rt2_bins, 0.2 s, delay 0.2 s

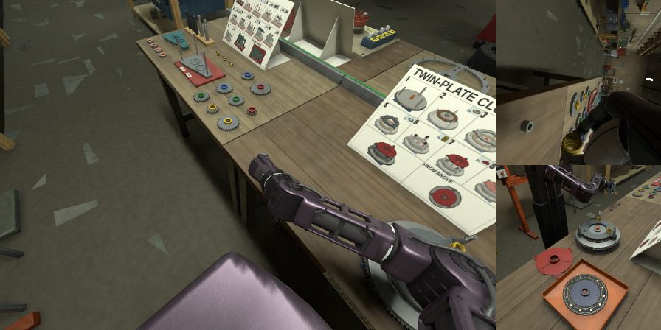R 349 267 954, 72 26 -64, -33 94 1, 10, tips 13 23 104, 13 53 105, 6 38 53, -9 35 47, -18 35 42. Base. Head 50 55. Camera 97 55 1430, 37 44 -82, 77 -64 0

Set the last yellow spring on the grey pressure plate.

0 128 128 128 128 128 128 255 128 128 128 128 128 128 128 128 128 128 128 128 128 128 128 128 128 128 128 128
